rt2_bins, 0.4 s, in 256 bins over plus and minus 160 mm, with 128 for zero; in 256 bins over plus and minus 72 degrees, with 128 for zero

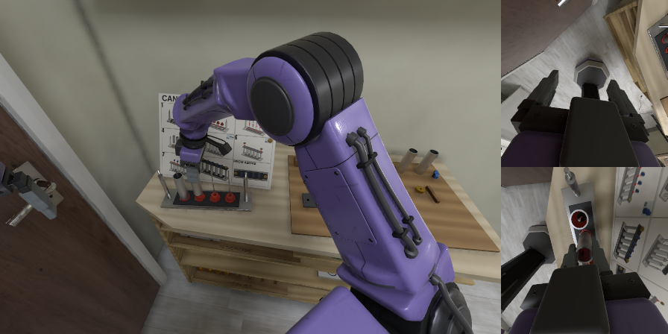R 582 -154 976, 10 14 -98, 80 -60 0, 29. L 511 186 1106, 0 0 -100, 0 -100 0, 94. Base. Head -34 43. Camera 119 -46 1426, 60 -41 -69, -56 -83 0

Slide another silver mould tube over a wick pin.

0 129 127 120 128 128 128 252 128 128 128 128 128 128 0 128 128 128 128 128
